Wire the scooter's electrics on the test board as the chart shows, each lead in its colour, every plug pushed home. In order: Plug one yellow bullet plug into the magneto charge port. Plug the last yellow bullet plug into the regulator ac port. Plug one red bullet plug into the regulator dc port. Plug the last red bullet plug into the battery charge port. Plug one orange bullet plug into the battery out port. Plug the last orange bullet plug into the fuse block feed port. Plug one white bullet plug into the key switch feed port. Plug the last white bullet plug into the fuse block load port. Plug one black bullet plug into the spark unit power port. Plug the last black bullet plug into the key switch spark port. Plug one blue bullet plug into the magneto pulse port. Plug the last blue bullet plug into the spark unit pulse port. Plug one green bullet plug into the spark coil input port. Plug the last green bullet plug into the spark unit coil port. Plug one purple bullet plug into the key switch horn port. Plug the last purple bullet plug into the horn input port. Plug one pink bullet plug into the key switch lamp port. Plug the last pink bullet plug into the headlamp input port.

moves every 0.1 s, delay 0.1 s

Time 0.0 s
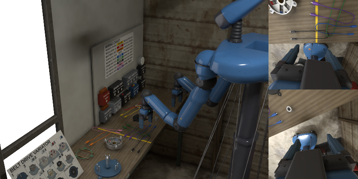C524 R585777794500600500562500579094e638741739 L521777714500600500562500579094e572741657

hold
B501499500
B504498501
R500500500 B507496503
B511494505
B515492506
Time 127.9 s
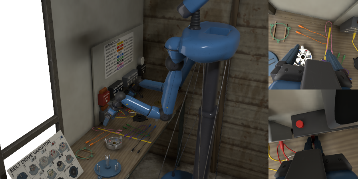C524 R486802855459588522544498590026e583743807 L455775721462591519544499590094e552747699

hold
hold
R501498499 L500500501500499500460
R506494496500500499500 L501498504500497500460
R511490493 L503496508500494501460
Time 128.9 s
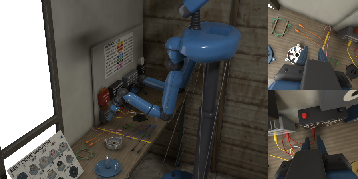C524 R495790848459588522542497591027e592746802 L457771730456589510521500598028e553747701

R516471483499493500500 L505491521501483501500
R516470483500491501500 L505491521500483501500
R515470482500489501500 L505491521500484502500
R514470482499487501500 L506491521500484502500
R513471481499486501500 L505491521500483501500
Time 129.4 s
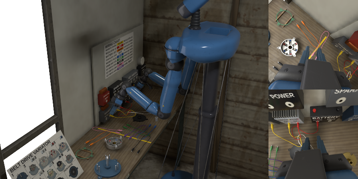C524 R504774839455588514526498596027e600747799 L459766742453588495488500599028e548747707

R512473482499485501500 L505492521500483501500
R510475483499485500500 L505493520500484501500
R509479485499487500500 L505493518500485501500
R507482487500489501500 L504493515499487501500
R505487490500491501500 L504495511499491500500
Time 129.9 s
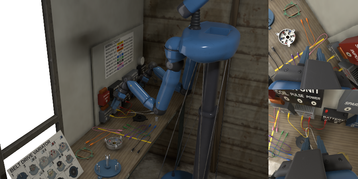C524 R510760829451587501501500600027e601747798 L462762752455587480459499591028e542744716

R503491493499493500500 L503496508500494500500
R502495497
L501500501500499500500
hold
L500500500
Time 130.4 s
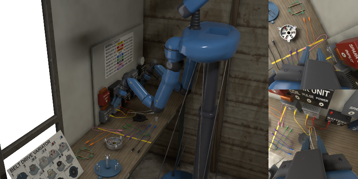C524 R511757827451587496493500600027e601747799 L463761755456587476451500587028e541743718

hold
B500506500
B500516500
B500527500
R497499495501500500500 B499536501
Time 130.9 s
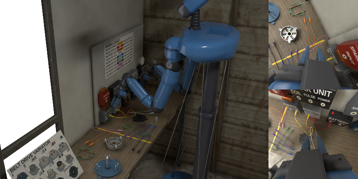C524 R509757823451587496493501600027e598747793 L461761751456586475451500587028e538743713

B499544501
B500550501
B500554500
B499555500
B499554501
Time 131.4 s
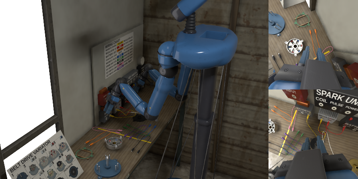C524 R496757796451587496493500600027e586747768 L448761724456587476451500587028e526743687

B500550501
B500544500
B499536500
B499527501
B500517501
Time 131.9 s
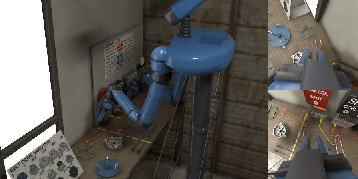C524 R486757775451587497492500600027e576747748 L438761703457587476451500587028e516743667

hold
R502500503
hold
L501499501
hold
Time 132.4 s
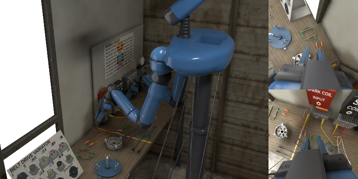C524 R486757775451587496492500600027e575747746 L438761703456587475451500587028e515743666

hold
hold
hold
hold
hold
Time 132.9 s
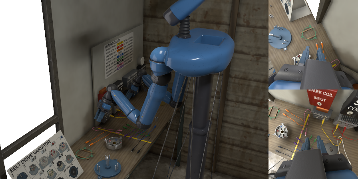C524 R485757774451587496492500600027e575747746 L437761702456587476451500587028e515743666

R500500500 L500500500
R500505499e500505500 L500505499e500505500
R500513499e500514500 L500513499e500514500
R500521500e501520500 L500521500e500520500
R500525500e502521499 L500525501e501521499
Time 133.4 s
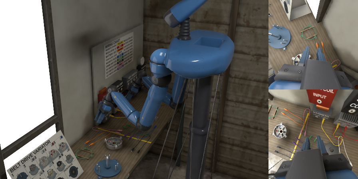C524 R485762774451587496492500600027e575753746 L438767702456587476451500587028e516748665

R500524500e502520499 L500525501e501521499
R500521500e501520500 L500521500e501520499
R500519500e500520500 L500518499e500520500
R500517500e499520501 L500516499e499520500
R500511500e497518502 L500511500e498518502
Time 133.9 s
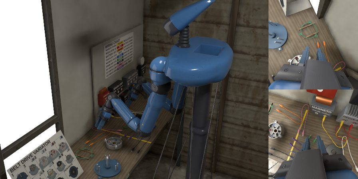C524 R485774774451587496492500600027e576764746 L437779702456587476451500587028e516759665

L500504500
hold
hold
hold
hold
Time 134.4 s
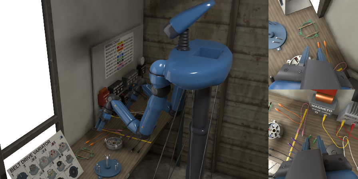C524 R485775774451587496492500600027e575766746 L437779702456587476451500587028e515762666

L496502504500497500500
L490503509500493500500
L484504514500489500500
L481507516500486500500
L478513518500485500500
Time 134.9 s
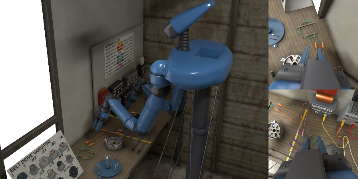C524 R485775774451587496492500600027e575766746 L431782707461587469438500578028e508757673

L475519520501485500500
L476526517501488500500
L479532513500492500500
L484534508501496501500
L489531503501499501500
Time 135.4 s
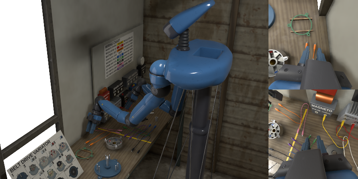C524 R485775774451587496492500600027e575766746 L419797715468586461423500564028e496748683

L494524500
L497516499
L499509499
hold
hold
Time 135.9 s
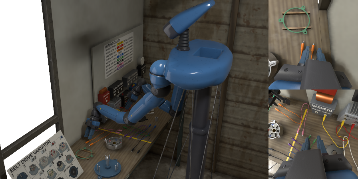C524 R485775774451587496492500600027e575766746 L417805715468587462423500564028e495747684

hold
L500503499
L498508498
L497512497501499500500
L498514497
L498512498
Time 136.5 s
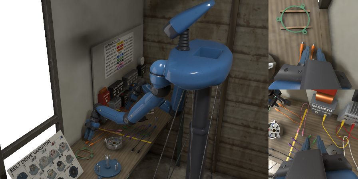C524 R485775774451587496492500600027e575766746 L416809714468587462423499564028e494746683

L499508500
R501500500 L500503500500500500500
L501501500
hold
hold
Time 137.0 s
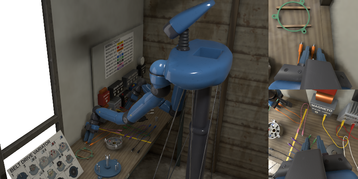C524 R485775774451587496492500600027e575766746 L416812714468587462423499564028e493746684

hold
hold
L500500500
hold
L500500500
L500501500
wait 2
L500500500
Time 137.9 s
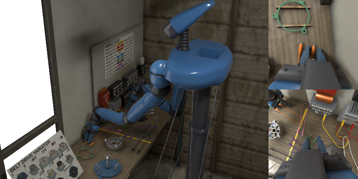C524 R485775774451587496492500600027e575766746 L416813714468587462423499564029e493745684

L500501500
hold
L500501500
L500502500
L500500500
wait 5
L500500499500500500472
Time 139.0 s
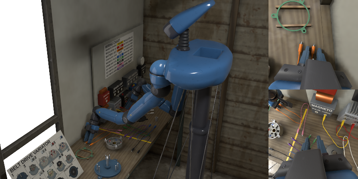C524 R485775774451587496492500600027e575766746 L416813714468587462423499564028e493745684

hold
hold
hold
hold
hold
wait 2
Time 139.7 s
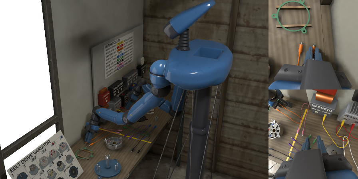C524 R485775774451587496492500600027e575766746 L416813713468587462423500564011e493745684

R498500496500497500500 L500495500
R496501492500494500500 L499489499
R493501488500491500500 L499483497
R490501485500489501500 L498479496500501500500
R487502482500487501500 L497476494
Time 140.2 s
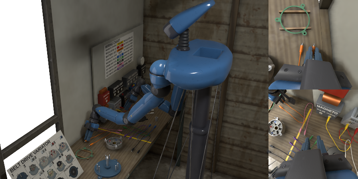C524 R482776769451587490480500598027e573766747 L415806713468587463424499564011e494747682

R486504480500486500500 L497475492499501500500
R484505478500486500500 L497475491
R481504477500486501500 L496475490500501500500
R479504475500486501500 L495476488
R478505473500487500500 L495478487499501500500
